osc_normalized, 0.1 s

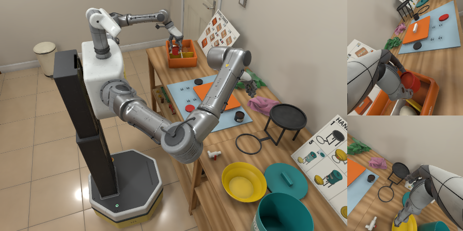R 553 -330 1242, 0 0 -100, 100 0 0, 104, tips 9 -10 133, 25 112 135, 7 113 135, -11 113 131. L 538 483 994, 0 0 -100, -67 75 0, 31, tips 13 -17 134, 16 -80 135, 7 -48 68, -11 -47 60. Base. Camera 84 -1002 1919, 20 66 -72, 96 -28 0

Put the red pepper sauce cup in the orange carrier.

[0.000, 0.000, 0.000, 0.000, 0.000, 0.000, -1.00, 0.000, 0.000, 0.000, 0.000, 0.000, 0.000, 0.000, 0.000, 0.000, 0.000, 0.000, 0.000, 0.006, 0.016, 0.001, -0.001, -0.010, 0.019, 0.69, 0.000, 0.000, 0.000, 0.000, 0.000, 0.000, 0.000, 0.000, 0.000, 0.000, 0.000, 0.000, 0.000, 0.000, 0.000]
